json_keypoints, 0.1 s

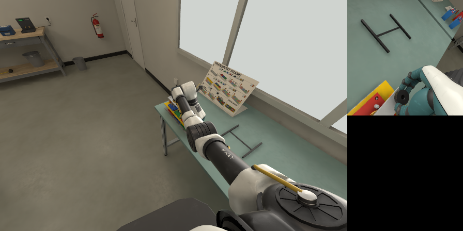R 536 -371 949, 18 8 -98, -88 -42 -20, 26, tips 17 25 125, 24 66 125, 7 66 125, -11 43 56, -22 42 51. Base. Head -22 45. Camera 70 -36 1558, 65 -26 -71, -37 -93 0
{"arm": {"points": [513.9, -381.3, 1067.1, 556.0, -361.5, 954.1, 515.1, -381.1, 944.9], "thumb": [16.8, 24.6, 124.6], "index": [24.4, 65.8, 125.0], "middle": [6.7, 66.2, 124.9], "ring": [-10.6, 42.6, 55.9], "little": [-22.0, 42.2, 50.7]}, "base": [0.0, 0.0, 0.000], "head": [-0.383, 0.786]}

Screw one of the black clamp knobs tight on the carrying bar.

{"arm": {"points": [517.7, -388.8, 1069.2, 551.9, -350.2, 957.4, 516.2, -390.0, 946.1], "thumb": [15.8, 19.6, 124.6], "index": [24.4, 71.8, 125.0], "middle": [6.6, 72.2, 124.9], "ring": [-10.8, 42.9, 55.7], "little": [-21.3, 41.4, 51.3]}, "base": [0.2, -0.1, 0.000]}
